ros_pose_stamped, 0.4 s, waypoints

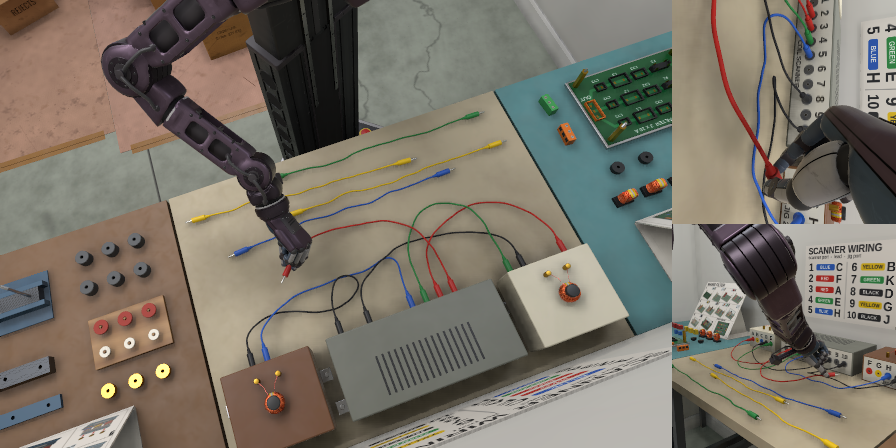R 265 -420 61, 19 -59 -79, 95 31 0, 1, tips 12 30 105, 13 50 105, 6 37 56, -9 35 50, -18 34 45. Base. Camera 544 -514 965, -28 23 -93, 72 69 -5
pose: {position: {x: 0.2646, y: -0.4202, z: 0.0614}, orientation: {x: 0.555, y: 0.765, z: -0.192, w: 0.265}}
gripper: {position: 0.0012}
thumb: {thumb_x: 0.0125, thumb_y: 0.0299, thumb_z: 0.1050}
index: {index_x: 0.0131, index_y: 0.0502, index_z: 0.1054}
middle: {middle_x: 0.0056, middle_y: 0.0372, middle_z: 0.0562}
ring: {ring_x: -0.0086, ring_y: 0.0350, ring_z: 0.0498}
little: {little_x: -0.0182, little_y: 0.0337, little_z: 0.0450}
base: {forward: 0.0000, left: 0.0000, turn_left: 0.000}

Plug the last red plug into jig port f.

pose: {position: {x: 0.2967, y: -0.4638, z: 0.0632}, orientation: {x: 0.364, y: 0.872, z: -0.125, w: 0.302}}
gripper: {position: 0.0005}
thumb: {thumb_x: 0.0131, thumb_y: 0.0357, thumb_z: 0.1035}
index: {index_x: 0.0140, index_y: 0.0441, index_z: 0.1037}
middle: {middle_x: 0.0055, middle_y: 0.0371, middle_z: 0.0558}
ring: {ring_x: -0.0086, ring_y: 0.0351, ring_z: 0.0499}
little: {little_x: -0.0180, little_y: 0.0336, little_z: 0.0451}
